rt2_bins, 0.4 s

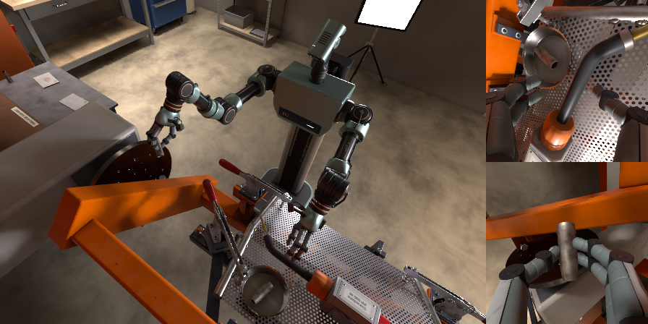R 725 -304 1218, 51 -9 -85, 84 -16 52, 14, tips 0 -15 144, 12 15 146, -12 17 146. L 746 272 1154, 67 -6 -74, -71 -32 -62, 68, tips 0 43 145, 12 -42 146, -12 -42 146. Camera 1108 279 1938, -55 -32 -78, -57 82 7

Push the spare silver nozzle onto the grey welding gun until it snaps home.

0 125 176 128 164 131 120 254 128 128 128 128 128 128 128 128 128 111 128 129 158 132 99 116 128 128 128 128 128 128 128 128 128
